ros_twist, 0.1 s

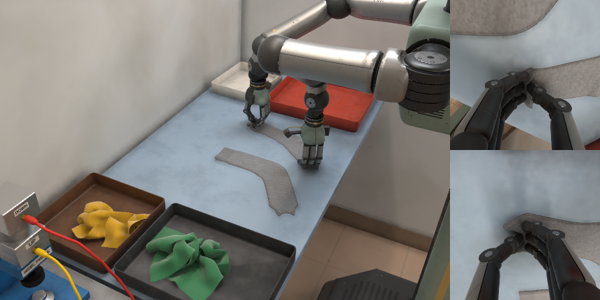R 640 -176 20, 0 0 -100, -100 0 0, 0, tips 0 -11 146, 23 4 148, 0 7 148, -23 5 147. L 376 -29 19, 0 0 -100, 54 -84 0, 1, tips 0 12 146, 23 -2 147, 0 -7 147, -23 -2 147. Base. Camera 18 1227 933, 39 -73 -56, -88 -47 0

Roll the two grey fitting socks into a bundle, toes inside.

right_twist: {linear: {x: 0.000, y: 0.000, z: 0.000}, angular: {x: 0.00, y: 0.00, z: 0.00}}
right_gripper: {position: 0.000}
right_thumb: {thumb_x: 0.000, thumb_y: 0.110, thumb_z: -0.047}
right_index: {index_x: 0.000, index_y: -0.047, index_z: -0.027}
right_middle: {middle_x: 0.000, middle_y: -0.062, middle_z: -0.022}
right_ring: {ring_x: 0.000, ring_y: -0.035, ring_z: -0.019}
left_twist: {linear: {x: 0.000, y: 0.000, z: 0.000}, angular: {x: 0.00, y: 0.00, z: 0.00}}
left_gripper: {position: 0.000}
left_thumb: {thumb_x: 0.000, thumb_y: -0.116, thumb_z: -0.078}
left_index: {index_x: 0.000, index_y: 0.066, index_z: -0.035}
left_middle: {middle_x: 0.000, middle_y: 0.064, middle_z: -0.032}
left_ring: {ring_x: 0.000, ring_y: 0.061, ring_z: -0.035}
cmd_vel: {linear: {x: 0.000, y: 0.000}, angular: {z: 0.00}}
